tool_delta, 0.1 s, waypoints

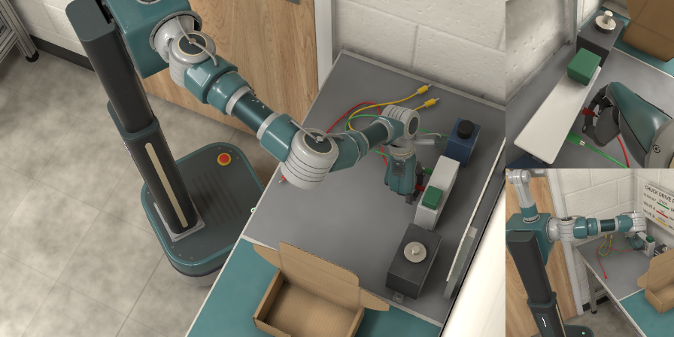R 229 1802 827, 41 91 11, -37 28 -88, 2, tips 17 34 107, 18 58 110, 7 45 63, -10 43 56, -22 41 51. Base. Camera 1845, -9 89 45, 99 10 0

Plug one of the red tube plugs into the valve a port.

R510500503500501500498t503524483i506476481m500500500r500500499l501499501 B500500500
